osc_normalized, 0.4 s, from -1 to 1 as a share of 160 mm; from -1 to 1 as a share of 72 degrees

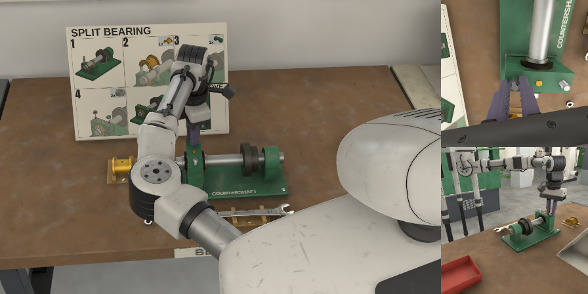R 865 -9 1000, 0 0 -100, -100 2 0, 16. Camera -79 343 1908, 67 -30 -68, -39 -92 3

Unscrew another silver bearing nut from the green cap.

[0.001, 0.004, 0.001, 0.001, 0.000, 0.640, 1.00]
